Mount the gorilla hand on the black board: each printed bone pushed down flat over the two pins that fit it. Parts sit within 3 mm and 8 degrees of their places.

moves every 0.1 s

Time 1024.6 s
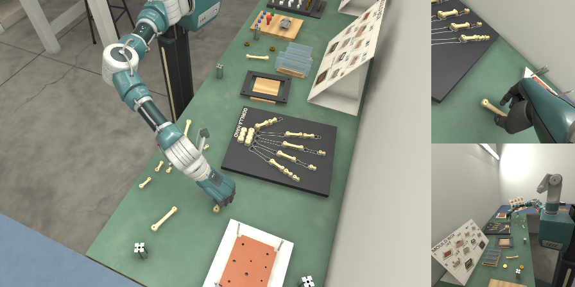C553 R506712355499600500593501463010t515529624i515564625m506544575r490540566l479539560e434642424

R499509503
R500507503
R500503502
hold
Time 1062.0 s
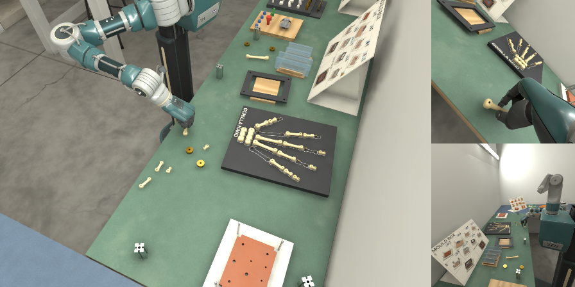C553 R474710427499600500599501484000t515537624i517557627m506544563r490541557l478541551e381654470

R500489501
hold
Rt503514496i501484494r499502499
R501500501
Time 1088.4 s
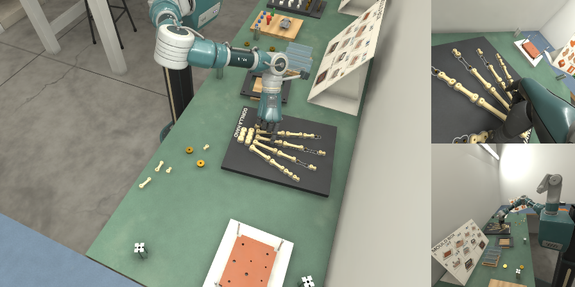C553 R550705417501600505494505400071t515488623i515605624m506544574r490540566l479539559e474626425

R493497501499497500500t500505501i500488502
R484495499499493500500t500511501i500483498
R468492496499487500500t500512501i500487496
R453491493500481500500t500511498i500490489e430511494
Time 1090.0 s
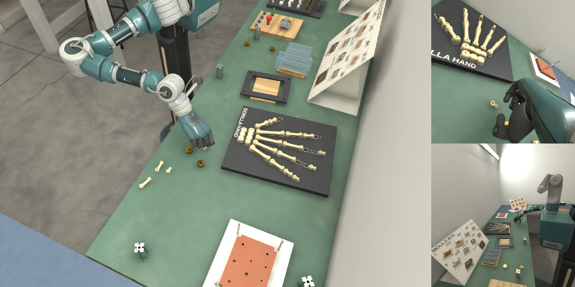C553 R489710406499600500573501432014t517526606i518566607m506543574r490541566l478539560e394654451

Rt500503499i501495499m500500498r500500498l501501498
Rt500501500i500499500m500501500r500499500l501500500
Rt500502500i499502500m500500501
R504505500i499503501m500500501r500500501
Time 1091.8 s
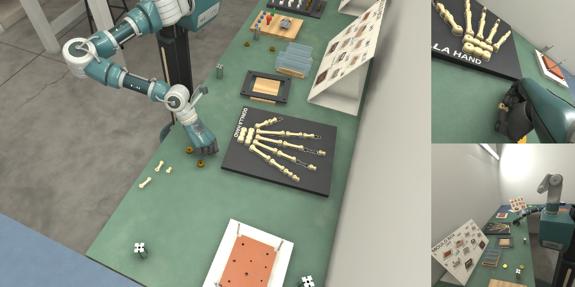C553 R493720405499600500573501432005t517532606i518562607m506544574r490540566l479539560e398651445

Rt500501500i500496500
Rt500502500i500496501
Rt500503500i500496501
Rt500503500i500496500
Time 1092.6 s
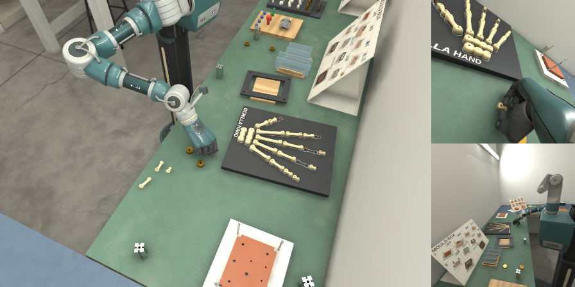C553 R493720405499600500573501432000t518535606i519557607m506544573r490540565l479539559e398651445

Rm500500497r500500497l501500497
Rm500500497r500500497
R500499501m500500497r500500497l500501498
R500498501m500500497r500501498l500501498
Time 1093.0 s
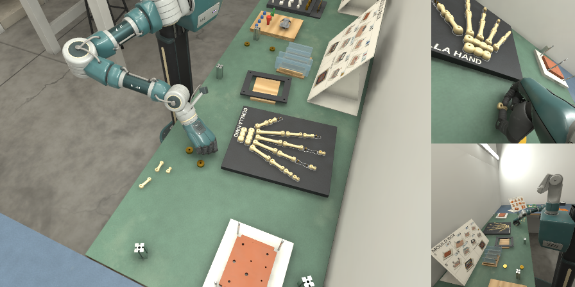C553 R493720405499600500573501432000t517535606i519556607m506544569r490540561l479539555e398651446

R500494502r500501498
R501490502
R501485501
R501482500
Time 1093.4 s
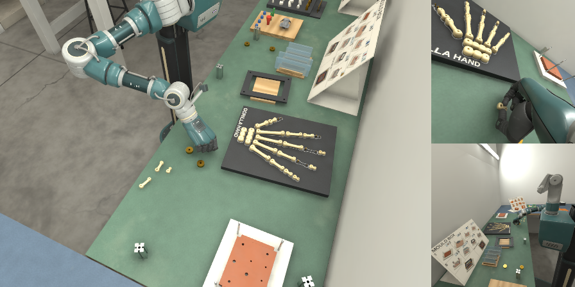C553 R493717405499600500573501432000t517535606i519556608m506544567r490541559l479540554e397652446

R501484500
R501491501
hold
hold
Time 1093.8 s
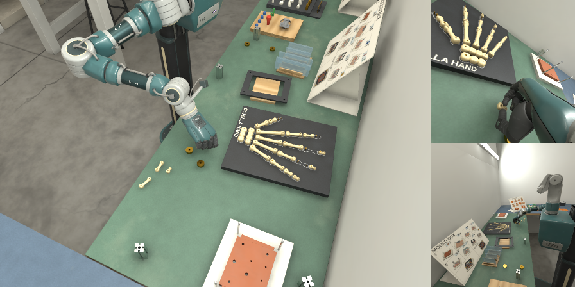C553 R493713405499600500573501432000t517535606i519556608m506544567r490541559l479540554e397652446

R504498503500495500500
R508496506500490500500
R516494509500481500500
R522494512500473500500
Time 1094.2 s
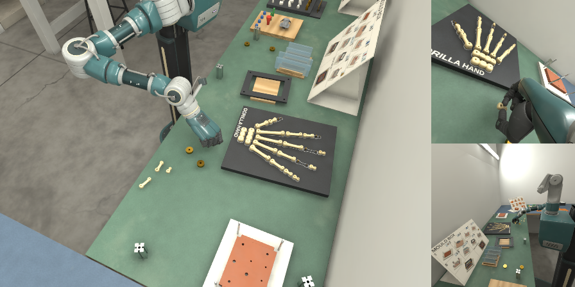C553 R497711407499600500585501447000t517535606i519556608m506544567r490541559l479540554e399651445

R528492513500467500500
R532490514500464500500
R534489515500462500500
R534489516500462499500
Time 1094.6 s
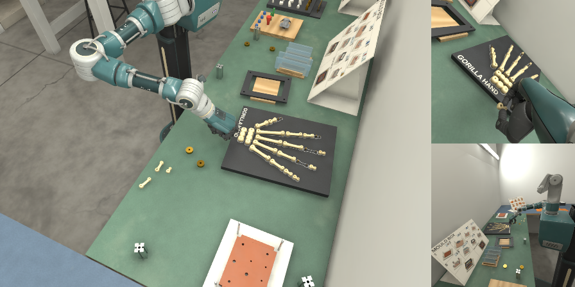C553 R510708412498600500600502494000t517535606i519556608m506544567r490541559l479540554e408646437

R533492516501462499500
R533494515501463500500
R533496515500462500500e546486479
R532497516500462500500e550488481
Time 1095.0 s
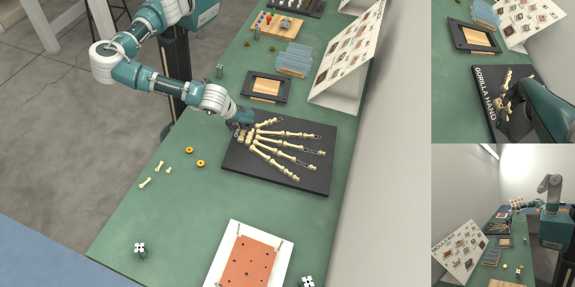C553 R524706418499600500589501545000t517535606i519556608m506544567r490541559l479540554e425641427

R530498516500462499500e552492484
R530500516500462500500
R530502516500463500500
R532502516500463500500
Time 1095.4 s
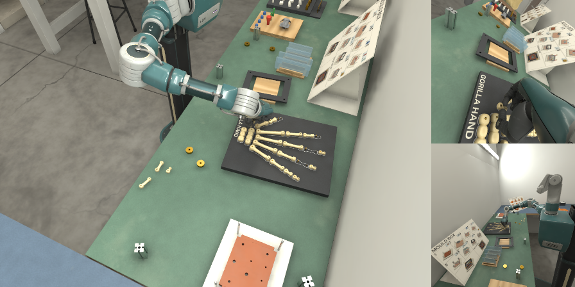C553 R536706424499600499555501584000t517535606i519556608m506544567r490541559l479540554e447639422

R531502516500463500500e563501498
R531502516500462500500
R531503516500462500500
R531504517500463500500
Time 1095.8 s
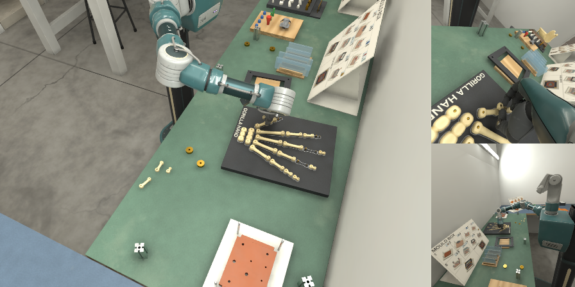C553 R549707430499600500504500600000t517535606i519556608m506544567r490541559l479540554e472640422

R529505516500467500500e559506516
R526506514499471500500e555505518
R521506511499476500500
R515506509499480500500
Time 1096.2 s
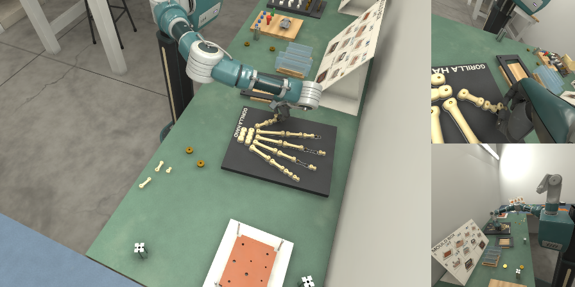C553 R559710435500600499466500594000t517535606i519556608m506544567r490541559l479540554e493642429

R510504506499487500500
R506503504499492500500
R503501503
hold
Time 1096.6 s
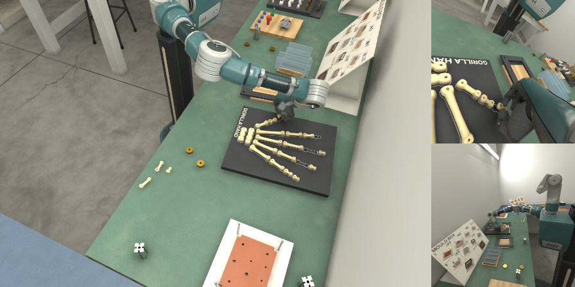C553 R561711436500600499457501590000t517535606i519556608m506544567r490541559l479540554e499644432

hold
R499501500500502500500
R498502499500504500500
R498502499
R499502501
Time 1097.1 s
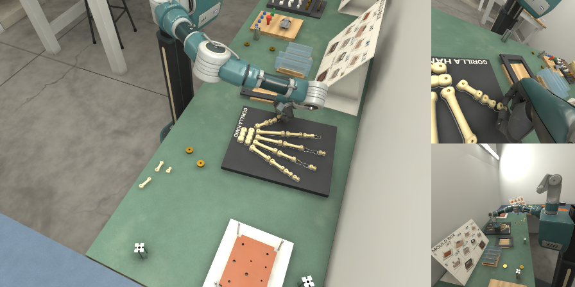C553 R561712435499600499460501592000t517535606i519556608m506544567r490541559l479540554e499644432

R500502502
R500502502
R500502503
R500502504
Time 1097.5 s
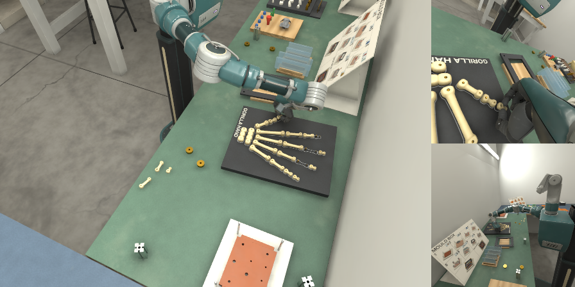C553 R561713435500600499460501592000t517535606i519556608m506544567r490541559l479540554e499645432

R500503503
hold
hold
hold
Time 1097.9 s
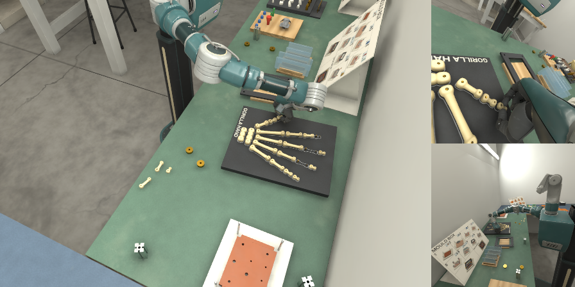C553 R561714436500600499460501592000t517535606i519556608m506544567r490541559l479540554e499645432

hold
hold
R500501501
R500502501
R500503501
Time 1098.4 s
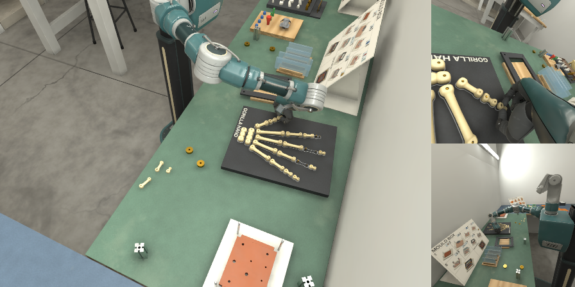C553 R561714436500600499460501592000t517535606i519556608m506544567r490541559l479540554e499646432

R500503501
hold
R499501501
hold
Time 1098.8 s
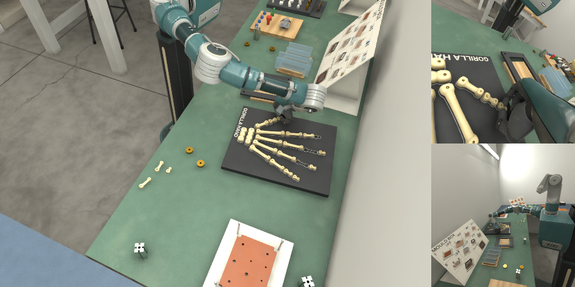C553 R561715435500600499460501592000t517536606i519556608m506544567r490541559l479540554e499646432

hold
R500500501t500501500i500498500
Rt500501500i500500501
Rt500499500i500501500
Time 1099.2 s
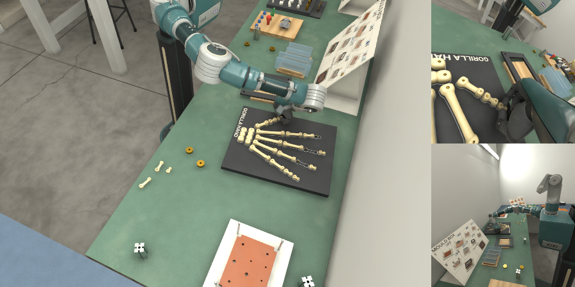C553 R561715435500600499460501592000t517535606i518557608m506544567r490541559l479540554e499646432

Rt500498500i500502500
Rt500497500i500503500
Rt500497500
Rt500499500i499503500
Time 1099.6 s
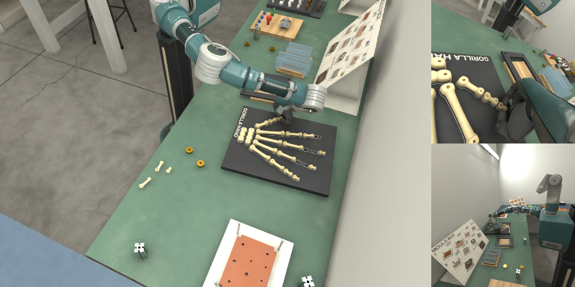C553 R561715435499600499460501592004t517532606i519559607m506544567r490541559l479540554e499646432

hold
hold
Ri499502501
R500496502
R499491502
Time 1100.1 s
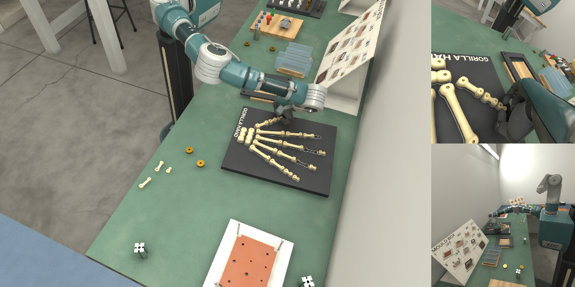C553 R562714435499600499460501592005t517533606i518562608m506544567r490541559l479540554e499646432

R490485498500505500500i500501500m500500502r500500501l500500501
R476481492500514500500m500500504r500499504l500500502e466486484
R461482484500524500500m500500505e445485477
R450489479500531499500m500500504r500500504l500500502e428488477
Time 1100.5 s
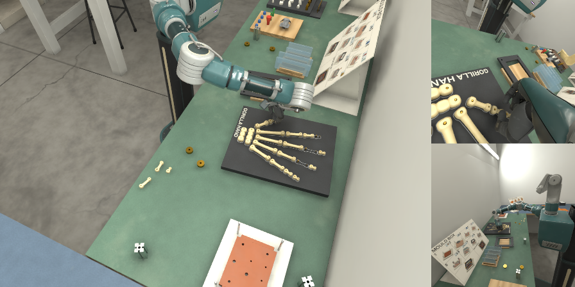C553 R551708431499600499482501598005t517532606i518563608m506543571r490540563l478540556e487641426

R443497476500535500500r500500502e420497481
R441500475500537500500i500499500m500500502r500500502l500500502e415501489
R440500475500537500500e415500498
R440501475500537500500e418502506
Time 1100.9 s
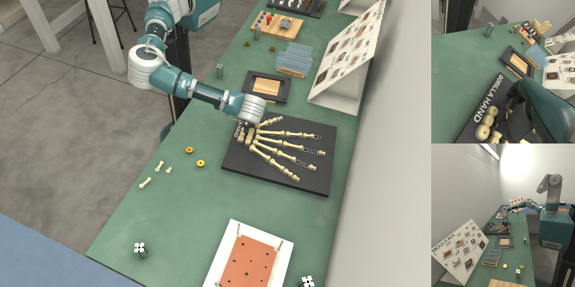C553 R527708420499600499532501595005t517532606i518562608m506543574r490540565l478540558e453640421

R440499474500537500500l500500501e422505513
R441499474500536500500e425509520
R442499473500536499500e431511525
R442499473500536500500l501499501
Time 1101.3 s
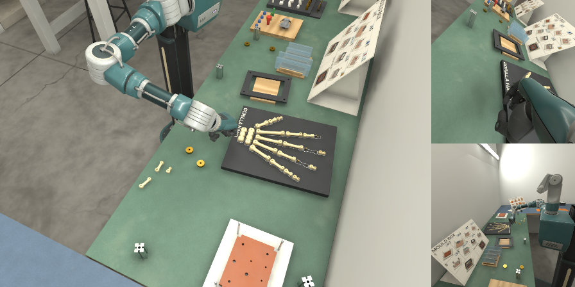C553 R503708409499600500575501566005t517532606i518562608m506543574r490540566l478540559e422643429

R441499472500537500500
R441499473500537500500
R441500473499537500500e454515538
R441502475499536500500e460515538
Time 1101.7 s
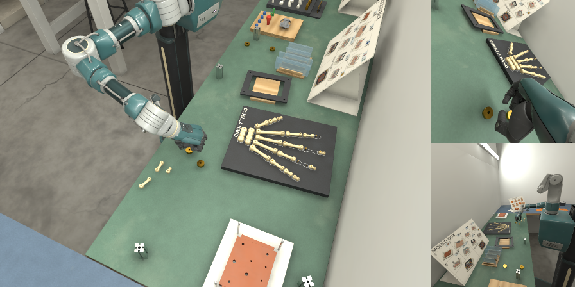C553 R479708398499600500598501520005t517533606i518562608m506543574r490540566l479539560e400648443

R443504477500535500500e466513537
R444506479500534501500e473509533
R451506481499530501500
R460506484499525501500
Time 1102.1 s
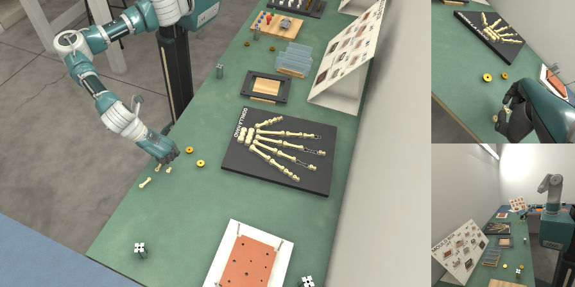C553 R457710389499600500597501475005t517533606i518562608m506543574r490540566l479539560e388652457

R471504487499518500500
R481503491500512500500
R490502495500507500500
hold
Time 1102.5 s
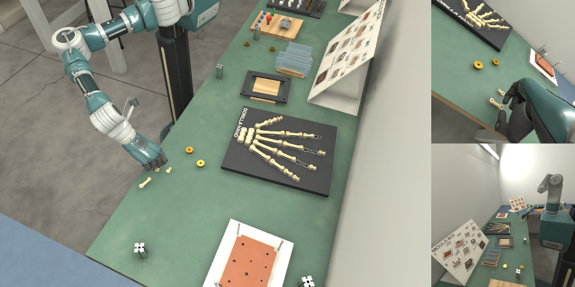C553 R450712385500600500592501460005t517533606i518562608m506543574r490540566l479539560e385652462

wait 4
R501499501
hold
hold
R509505500t500495501i499504500
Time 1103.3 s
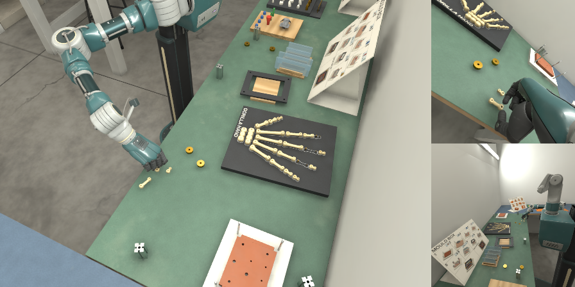C553 R450712385499600500592501460005t517532606i518562608m506543574r490540566l479539560e385652462

R516510500
R514514500t500496500
R505513501i500501500
R500512501
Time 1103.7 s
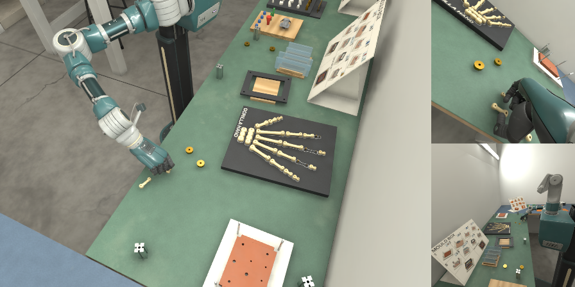C553 R454717385499600501592501460012t517528606i517566608m506543574r490540566l479539560e387652459

R499510500499500500500
R500507501
R499507501
hold
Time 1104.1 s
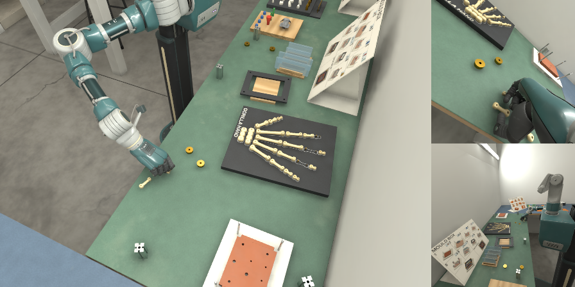C553 R455719385501600499592499460012t517528606i518565607m506543574r490540566l479539560e387652458

hold
R499506502t500503500i500499501
R498505503t500505500i500497501
hold
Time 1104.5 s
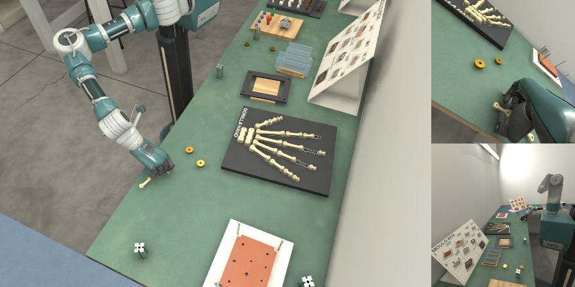C553 R455718385501600499592499460008t517531606i518565607m506543574r490540566l479539560e387652459

Rt500503500i500496501
Rt500502500
Ri500495500
Rt500502500i500495500
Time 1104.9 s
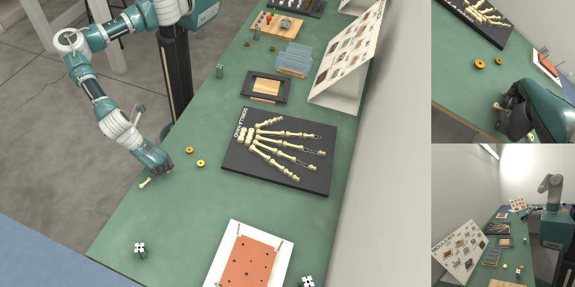C553 R455718385501600499592499460004t517534606i518561607m506543574r490540566l479539560e387652459

hold
R499504502t500502500i500496501
R499502502t500502500i500496501
R499498502t500502500i500495500
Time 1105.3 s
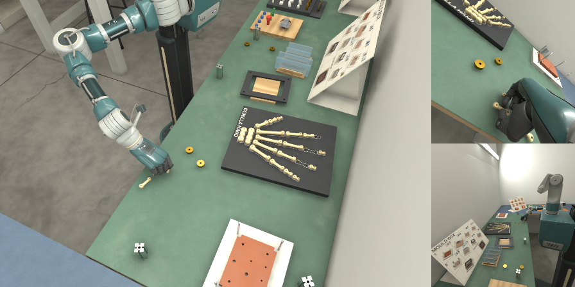C553 R455718385500600499592499461000t517536607i518557608m507543574r490540566l479539560e387652459

R499494503t501502500i501495500
R501486502t501503500i501495500
R501482502t500503500e499503502
R501486501t500504500e501503499
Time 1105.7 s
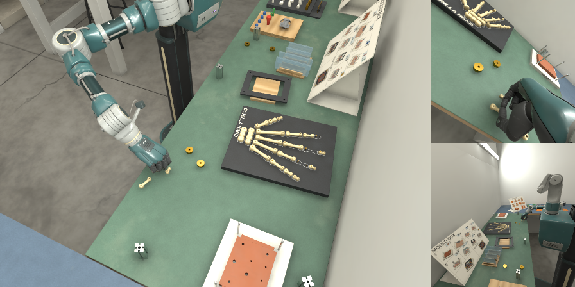C553 R454713386499600500592501460000t518539607i519552608m507543574r490540566l479539560e386652460

Rt500504499
Rt500501498i500497498
Rt501503497i501495497m500500498r500501498l500500498
Rt501506497i501493496m500500497r500500497l500500497
R500499502t501504498i501496497r500500498l500500498
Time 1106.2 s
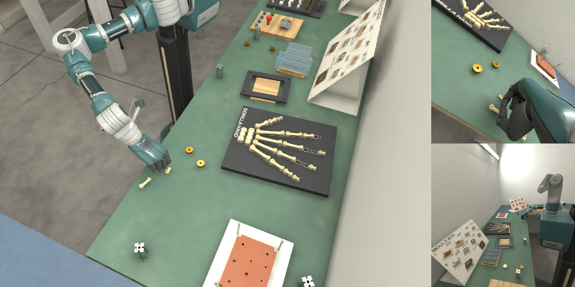C553 R454713385499600500592501460000t518540606i519551608m507543572r490540564l479539558e386652460

R498499501t500498500i500503499m499500500r500500501l500500501
R495499500t500490500i499512500m500500502
R493499498t500488502i498514501r500500502l500500502
R493499498m500500502
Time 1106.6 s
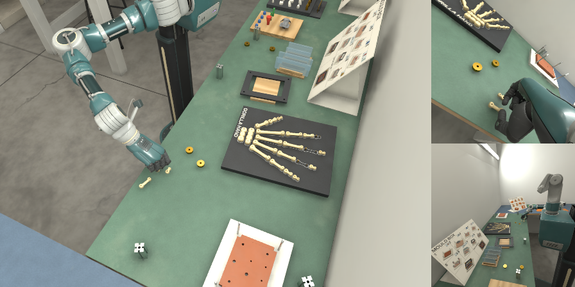C553 R453713385499600500592501460005t518532606i518561608m506543573r490540565l479539559e386652460

R495499499t500496500i499505500
R497500500
hold
hold
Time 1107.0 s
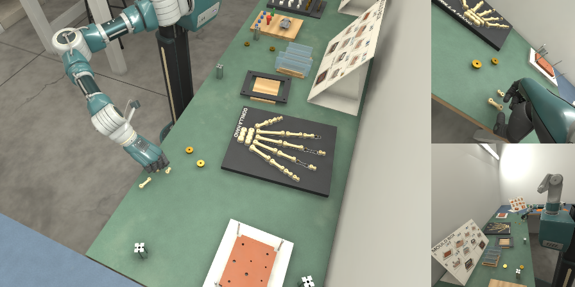C553 R451713384499600500592501460012t518528606i518566608m506543574r490540565l479539559e386652461

hold
R507503504
R512507506500499500500
R510510506
R503512503
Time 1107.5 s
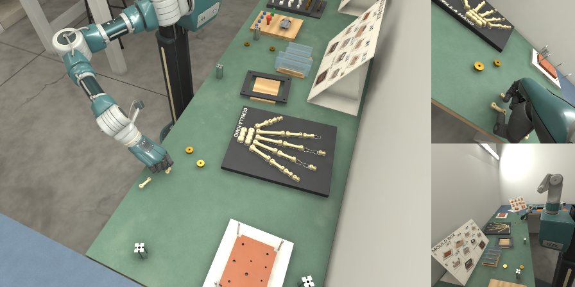C553 R454715386499600500592501461012t518528606i517566608m506543574r490540565l479539559e387652460

R500512501
R500510500
R501507501
hold
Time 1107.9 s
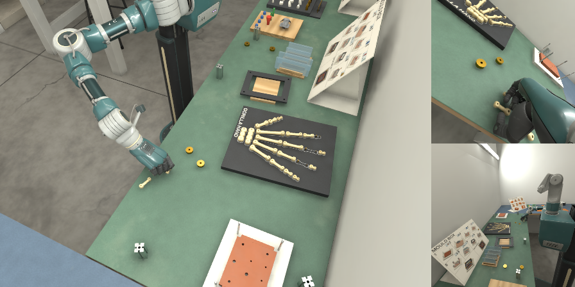C553 R454718385500600499592500461011t518528606i518565607m506543574r490540565l479539559e387652459

R500505502
Ri500501501
Ri500501502
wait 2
R500505501t500505500i501496501
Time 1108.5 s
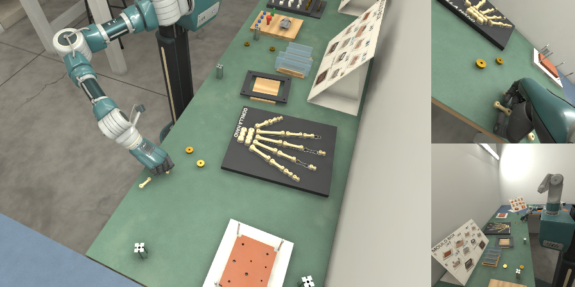C553 R454719385501600499592499461011t518528606i517565608m506543574r490540565l479539559e387652459

hold
Ri501495500
Rt500502500i500495500
Ri500495500
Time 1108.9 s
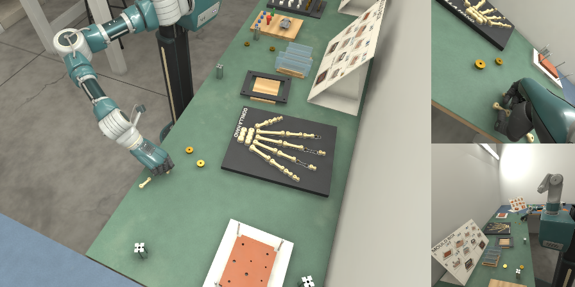C553 R455718385501600499592499461004t518533607i518562608m506543574r490540565l479539559e387652459

Rt500502500
Rt500502500i501495500
Rt500503500i501495500
Ri501495500
Rt500502500i501495500
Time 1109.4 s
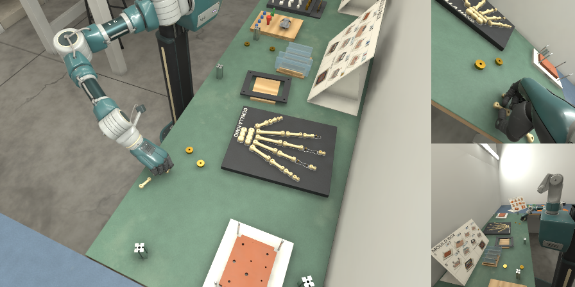C553 R455718385501600499592499461000t518536607i519558608m506543574r490540565l479539559e387652459

Rt500502500i500496501
Rt500502500i500496501
Rt500500498i500499499
Rt500502498i500497497m500500498r500500498l500500498
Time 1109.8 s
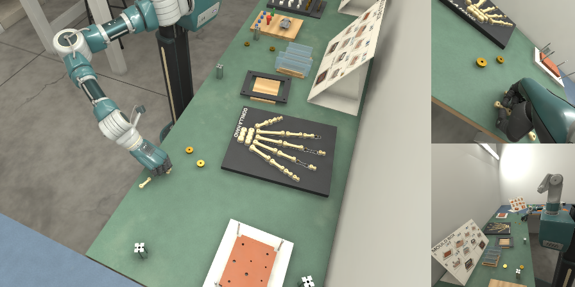C553 R454719385500600500592500461000t518537607i519555608m506543574r490540565l479539559e387652459

Rm500500497r500500497
Rt501503499i501496499m500500497l501500497
Rt501504499m500500497r500500497
Ri501495498m500500497r500500497l501501498
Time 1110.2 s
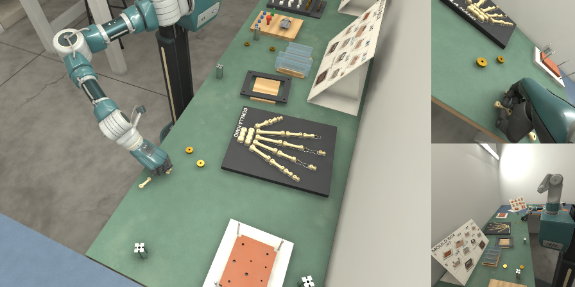C553 R454720385499600500592500461000t518537606i519554607m506543570r491540562l479539556e387652459

R500500502t500505498m500500497r500500497l500500498
R500498501
R500494501i501495497m500500497r499501498l500500498
R501490501
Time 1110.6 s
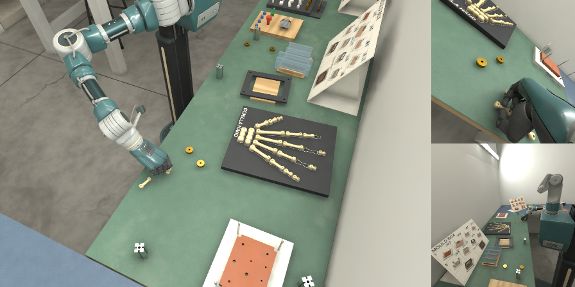C553 R454719385499600500592501461000t518537606i519554608m506544567r490540559l479539554e387652459

R501486501m500500497r500501498l500501498
R502482501
R502484501
Rm500501499r499501499l500501499
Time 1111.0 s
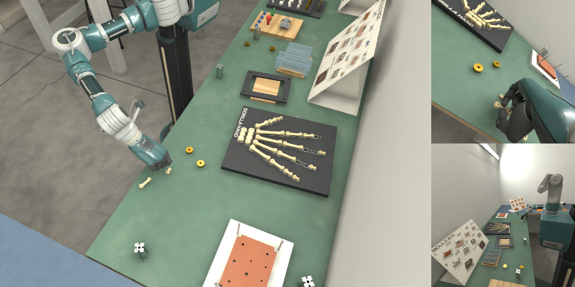C553 R454713385499600500592501461000t518537606i519554608m506544564r490541557l478540552e387651459

R500497501
hold
Ri501494496m500501499r500501499
R501499502
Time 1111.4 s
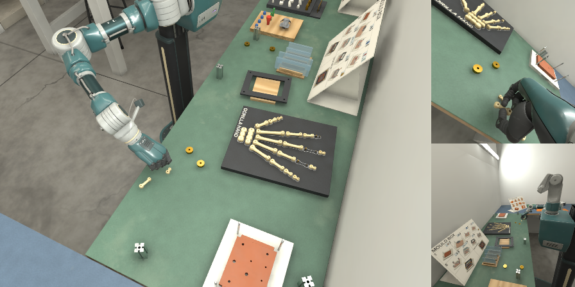C553 R454712385499600500592501461000t518537606i519554607m506545563r490542556l478541551e387651460

R503499505
R504498509
R506498513
R507499516e497503505
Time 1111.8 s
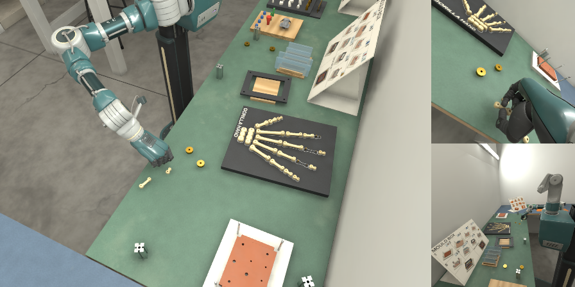C553 R456712389499600500592501461000t518537606i519554607m506545563r490542556l478541551e386651461

R506501514
R504503510
R502507505
R501512503
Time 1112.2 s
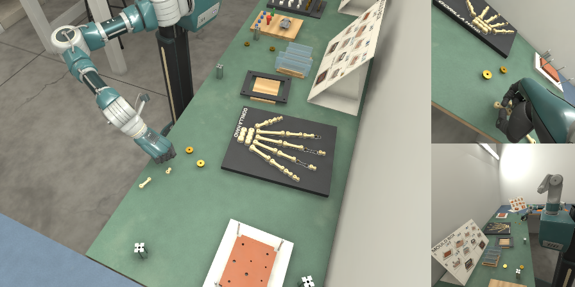C553 R457713392499600500592501461000t518537606i519554607m506545563r490542556l478541551e385652463

R501513501
R501510500
R500507500
R500505501
